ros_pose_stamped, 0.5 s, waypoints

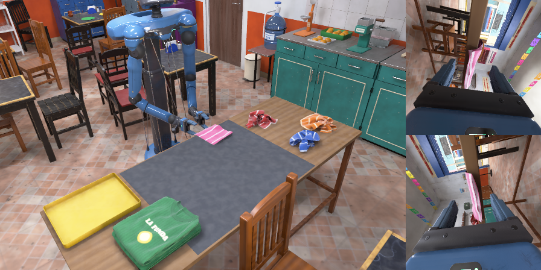R 450 -47 795, 98 18 0, 0 0 -100, 76. L 452 66 795, 99 -17 0, 0 0 100, 79. Base. Camera 1924 -1153 1981, -65 52 -56, 64 77 -3
right_pose: {position: {x: 0.4502, y: -0.0472, z: 0.7954}, orientation: {x: -0.543, y: 0.454, z: -0.453, w: 0.543}}
right_gripper: {position: 0.0761}
left_pose: {position: {x: 0.4515, y: 0.0656, z: 0.7952}, orientation: {x: 0.542, y: 0.454, z: 0.456, w: 0.541}}
left_gripper: {position: 0.0792}
base: {forward: 0.0000, left: 0.0000, turn_left: 0.000}

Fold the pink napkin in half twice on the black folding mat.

right_pose: {position: {x: 0.4885, y: -0.0474, z: 0.8006}, orientation: {x: -0.540, y: 0.456, z: -0.455, w: 0.541}}
right_gripper: {position: 0.0614}
left_pose: {position: {x: 0.4891, y: 0.0670, z: 0.7998}, orientation: {x: 0.541, y: 0.454, z: 0.456, w: 0.541}}
left_gripper: {position: 0.0610}
base: {forward: -0.0001, left: 0.0000, turn_left: 0.000}
